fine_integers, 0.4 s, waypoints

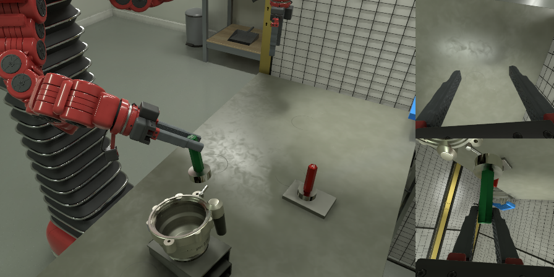R 724 -232 258, 69 55 -47, -67 72 -15, 22. L 651 355 238, 0 0 -100, -21 98 0, 80. Camera 1054 -709 713, -42 67 -61, 85 53 -1
72389,-23186,25758,-8438,18929,3079,2231,65093,35473,23765,3329,-31226,66,8000

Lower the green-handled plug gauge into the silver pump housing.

73292,-33003,25558,-7690,18769,2490,0,65102,35454,23765,3142,-31242,74,8000
